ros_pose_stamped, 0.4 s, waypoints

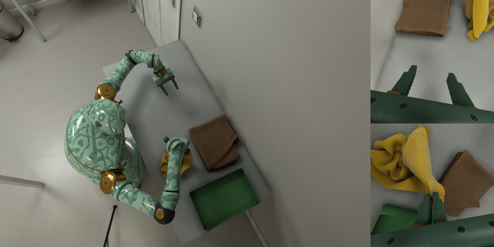R 517 -138 981, 27 8 -96, 50 84 21, 5. L 505 223 1007, 38 -48 -79, -92 -27 -27, 60. Base. Camera 391 -391 2224, 12 31 -94, 98 -19 6
right_pose: {position: {x: 0.5175, y: -0.1379, z: 0.9813}, orientation: {x: 0.275, y: 0.951, z: 0.077, w: 0.121}}
right_gripper: {position: 0.0048}
left_pose: {position: {x: 0.5054, y: 0.2230, z: 1.0073}, orientation: {x: 0.732, y: -0.600, z: 0.315, w: 0.070}}
left_gripper: {position: 0.0597}
base: {forward: 0.0000, left: 0.0000, turn_left: 0.000}

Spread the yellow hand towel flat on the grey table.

right_pose: {position: {x: 0.4982, y: -0.1126, z: 1.0487}, orientation: {x: 0.344, y: 0.913, z: 0.134, w: 0.174}}
right_gripper: {position: 0.0041}
base: {forward: -0.0003, left: 0.0002, turn_left: 0.000}
